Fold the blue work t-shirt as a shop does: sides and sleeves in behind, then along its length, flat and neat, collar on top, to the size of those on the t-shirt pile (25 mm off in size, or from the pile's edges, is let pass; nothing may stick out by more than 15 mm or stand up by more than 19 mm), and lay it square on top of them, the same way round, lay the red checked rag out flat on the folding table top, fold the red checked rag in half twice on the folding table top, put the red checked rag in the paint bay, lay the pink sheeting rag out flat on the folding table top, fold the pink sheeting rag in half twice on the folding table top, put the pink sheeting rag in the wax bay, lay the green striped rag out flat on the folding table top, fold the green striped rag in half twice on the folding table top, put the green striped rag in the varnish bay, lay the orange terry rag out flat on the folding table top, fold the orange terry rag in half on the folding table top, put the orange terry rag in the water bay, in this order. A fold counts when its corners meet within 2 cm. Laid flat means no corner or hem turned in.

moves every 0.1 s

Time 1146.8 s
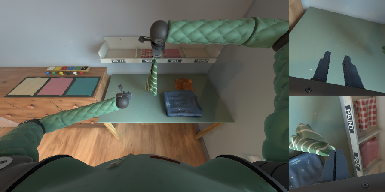C553 R516581403501582557502443582002e639530343 L461653383493556583600504505026e348626293 E500552

hold
hold
hold
hold
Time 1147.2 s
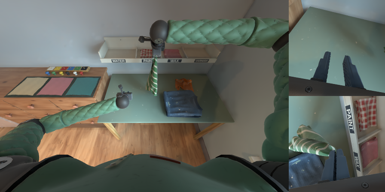C553 R516581403501582557502443582002e639530343 L461653383493556583600504505026e348626293 E500552

hold
hold
hold
hold
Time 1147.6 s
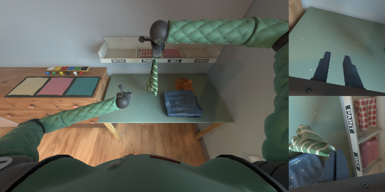C553 R516581403501582557502443582002e639530343 L461653383493556583600504505026e348626293 E500552

hold
hold
hold
hold
